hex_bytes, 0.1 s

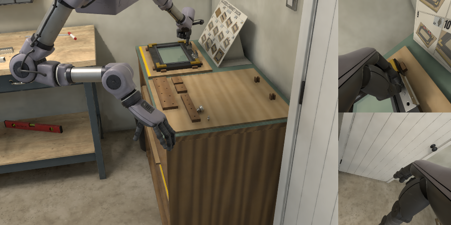R -74 670 975, -4 100 -9, 96 2 -29, 96, tips 15 -12 123, 26 105 124, 5 106 125, -16 106 122, -40 102 103. L 72 789 2140, 0 100 0, 18 0 -98, 0, tips 14 -38 124, 21 -54 126, 5 -43 71, -11 -40 64, -27 -38 57. Base. Camera 843, -2 51 86, 100 4 0

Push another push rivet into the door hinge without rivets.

800800800800800800000800800800800800800800800800800800800800800800800800800800800800FFF8008008008008008008007FF7E27FF7FF7E2800800800800800800
